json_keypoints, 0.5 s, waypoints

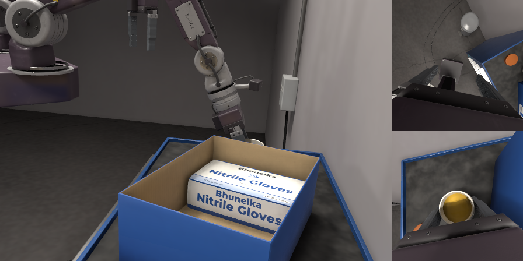R 446 -528 1002, 32 -28 -90, -66 -75 0, 81. L 404 -50 1231, 0 0 -100, 0 -100 0, 110. Camera -168 -1120 1338, 57 76 -30, 81 -59 5
{"right": {"points": [407.0, -493.7, 1110.8, 479.2, -489.8, 1002.6, 412.4, -565.4, 1002.4]}, "left": {"points": [404.6, -50.5, 1351.0, 404.3, -115.1, 1230.7, 404.3, 14.9, 1231.2]}}

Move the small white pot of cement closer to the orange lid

{"right": {"points": [336.1, -414.9, 1107.4, 403.8, -411.6, 998.6, 346.3, -481.8, 998.4]}, "left": {"points": [404.0, -50.1, 1351.1, 404.0, -115.0, 1231.0, 404.1, 15.0, 1231.2]}}
